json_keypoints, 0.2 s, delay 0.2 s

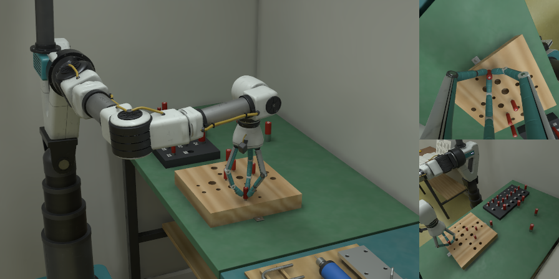R 410 -505 932, -1 2 -100, -39 92 2, 13, tips 0 -12 199, 11 7 199, -12 7 199. Base. Camera -356 -1986 1819, 37 84 -40, 91 -41 0
{"arm": {"points": [411.0, -506.8, 1052.0, 416.0, -519.5, 931.6, 403.3, -489.6, 932.4], "thumb": [0.0, -11.6, 198.7], "index": [10.8, 6.7, 199.4], "middle": [-12.0, 6.8, 199.5]}, "base": [0.0, 0.0, 0.000]}

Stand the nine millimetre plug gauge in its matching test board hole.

{"arm": {"points": [410.6, -506.2, 1070.4, 417.0, -522.0, 950.0, 401.6, -486.0, 950.8], "thumb": [0.0, -14.7, 198.6], "index": [13.5, 7.8, 199.3], "middle": [-14.2, 7.9, 199.3]}, "base": [0.0, 0.1, 0.000]}
